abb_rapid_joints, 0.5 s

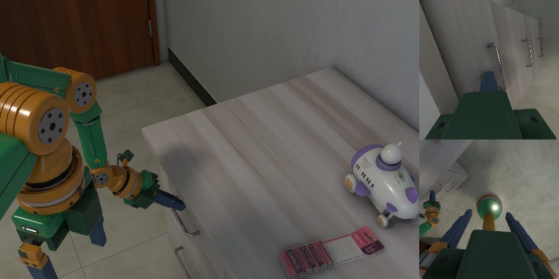R joints 100 -2 -74 79 -83 107 -96, 327 37 434, 0 0 -100, 0 -100 0, 80. L joints 27 56 -115 66 -36 -46 78, 286 439 65, 61 38 -70, -59 -37 -72, 0. Torso joints 751. Camera 560 -193 902, -22 70 -67, 95 30 0
T_ROB_R: MoveAbsJ [100.3,-2.1,-73.6,79.1,-82.5,107.5,-96.2], vmax, fine, tool0;
T_ROB_R: g_MoveTo 80.0;
T_ROB_L: MoveAbsJ [27.4,56.2,-115.0,65.7,-36.0,-46.2,78.4], vmax, fine, tool0;
T_ROB_L: g_MoveTo 0.0;
Set_torso [751.1];

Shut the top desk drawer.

T_ROB_R: MoveAbsJ [100.3,-2.1,-73.6,78.9,-82.6,107.5,-96.4], vmax, fine, tool0;
T_ROB_L: MoveAbsJ [27.5,55.9,-114.7,64.0,-36.6,-44.9,79.2], vmax, fine, tool0;
T_ROB_L: g_MoveTo 0.1;
